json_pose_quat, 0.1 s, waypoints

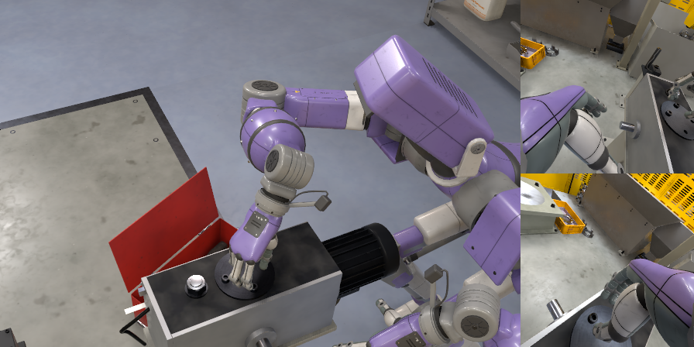R 612 -5 679, 0 -1 -100, 90 44 0, 38, tips 15 20 125, 24 73 126, 7 73 126, -10 41 66. L 489 177 676, 7 -74 -67, -91 -33 27, 96, tips 15 12 123, 21 -106 124, 4 -106 125, -13 -107 122. Camera 959 648 1690, -33 -62 -71, -90 43 4
{"right": {"position": [0.612, -0.005, 0.679], "rotation": [0.002, 0.528, 0.849, -0.003], "gripper": 0.038, "thumb": [0.015, 0.020, 0.125], "index": [0.024, 0.073, 0.126], "middle": [0.007, 0.073, 0.126], "ring": [-0.010, 0.041, 0.066]}, "left": {"position": [0.489, 0.177, 0.676], "rotation": [0.327, 0.776, -0.480, 0.246], "gripper": 0.096, "thumb": [0.015, 0.012, 0.123], "index": [0.021, -0.106, 0.124], "middle": [0.004, -0.106, 0.125], "ring": [-0.013, -0.107, 0.122]}}

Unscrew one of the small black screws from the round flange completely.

{"right": {"position": [0.611, -0.005, 0.671], "rotation": [0.000, 0.782, 0.623, -0.003], "gripper": 0.030, "thumb": [0.015, 0.026, 0.124], "index": [0.024, 0.069, 0.126], "middle": [0.007, 0.069, 0.126], "ring": [-0.010, 0.041, 0.065]}, "left": {"rotation": [0.326, 0.776, -0.480, 0.247]}}
